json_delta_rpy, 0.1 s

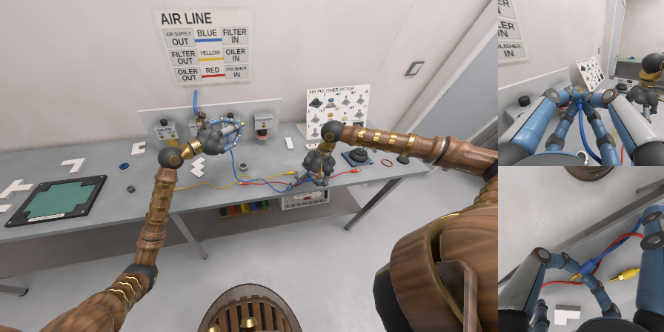R 569 -402 28, 0 0 -100, 96 28 0, 11, tips 0 -16 161, 137 0 165, 1 14 160, -132 0 169. L 706 -64 275, 53 -85 -2, -60 -39 70, 11, tips 0 13 178, 16 0 179, 0 -17 178, -15 0 178. Base. Camera 116 -16 668, 68 -11 -73, -17 -99 0

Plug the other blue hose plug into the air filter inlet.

{"right": {"position": {"x": 0.1, "y": 1.1, "z": 21.8}, "grip": 0.00, "index": {"index_x": -3.1, "index_y": 0.0, "index_z": 1.2}, "middle": {"middle_x": -0.5, "middle_y": 0.1, "middle_z": 1.0}, "ring": {"ring_x": 1.2, "ring_y": 0.0, "ring_z": 1.1}}, "left": {"position": {"x": 0.2, "y": 1.9, "z": -1.1}, "rotation": {"roll": 0.1, "pitch": 0.0, "yaw": 0.5}, "grip": 0.00}}
